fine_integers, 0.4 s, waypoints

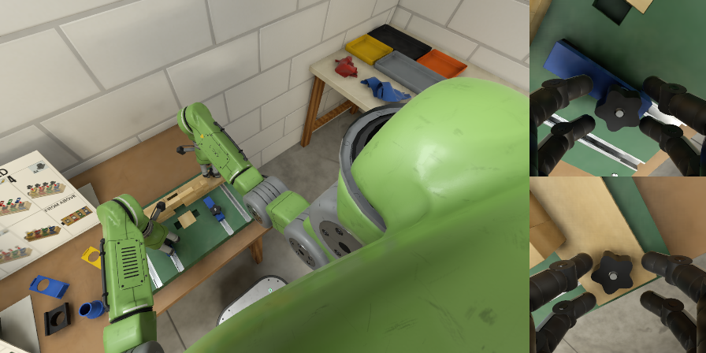R 563 -171 94, 0 0 -100, 87 -49 0, 37, tips 18 -27 147, 18 26 146, -18 27 147, -18 -27 147. L 427 96 78, 0 0 -100, -83 -56 0, 38, tips 19 27 146, 18 -27 146, -18 -27 146, -18 27 146. Base. Camera 86 -41 818, 40 -31 -86, -61 -79 0
56272,-17077,9410,-27104,-15885,-36,3711,1831,-2661,14677,1842,2649,14646,-1842,2674,14690,-1842,-2691,14681,42698,9601,7846,27756,-14674,30,3779,1878,2660,14643,1842,-2718,14623,-1842,-2667,14626,-1842,2658,14623,0,0,0

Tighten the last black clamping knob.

56266,-16950,10104,-21691,-22695,-46,3730,1809,-2668,14689,1842,2678,14654,-1842,2663,14695,-1842,-2745,14723,42700,9633,7802,30735,-6419,6,3785,1880,2670,14641,1842,-2747,14630,-1842,-2707,14634,-1842,2642,14622,-8,-4,0
